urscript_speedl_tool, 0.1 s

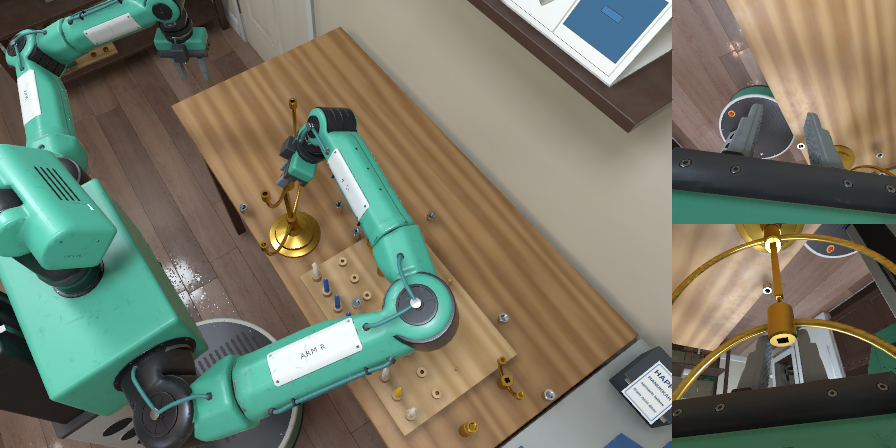R -137 864 591, -52 85 9, -18 0 -98, 27. L -372 862 889, 0 100 0, 100 0 -2, 44. Base. Camera 1146, -3 88 48, 100 3 0

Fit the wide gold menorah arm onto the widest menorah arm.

speedl(in_tool([-0.011, 0.003, 0.006, -0.01, 0.03, 0.07]), a=5) # right
rq_move(213) # right
speedl(in_tool([0.000, 0.000, 0.000, 0.00, 0.00, 0.00]), a=5) # left
rq_move(153) # left
set_base([0.000, 0.000, 0.00])
